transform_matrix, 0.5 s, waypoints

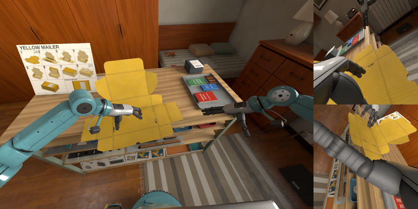R 430 -354 877, -1 -2 -100, 48 88 -2, 96, tips 122 1 32, 27 144 97, 5 154 102. L 452 105 887, 3 -5 -100, -44 89 -6, 96, tips 15 13 123, 21 -106 124, 4 -106 125. Base. Head -4 48. Camera 157 -5 1333, 67 -5 -74, -7 -100 0
right matrix: -0.879 0.476 -0.013 0.430 0.476 0.879 -0.018 -0.354 0.003 -0.022 -1.000 0.877; gripper: 0.096; thumb: 0.122 0.001 0.032; index: 0.027 0.144 0.097; middle: 0.005 0.154 0.102
left matrix: -0.895 -0.444 0.031 0.452 -0.445 0.894 -0.050 0.105 -0.005 -0.059 -0.998 0.887; gripper: 0.096; thumb: 0.015 0.013 0.123; index: 0.021 -0.106 0.124; middle: 0.004 -0.106 0.125
base: 0.000 0.000 0.000
head: -0.069 0.840

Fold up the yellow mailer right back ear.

right matrix: -0.879 0.476 -0.013 0.430 0.476 0.879 -0.017 -0.354 0.003 -0.021 -1.000 0.877; thumb: 0.122 0.001 0.031; index: 0.026 0.143 0.097
left matrix: -0.948 -0.317 0.008 0.524 -0.317 0.948 -0.019 0.126 -0.002 -0.020 -1.000 0.896; thumb: 0.016 0.013 0.123
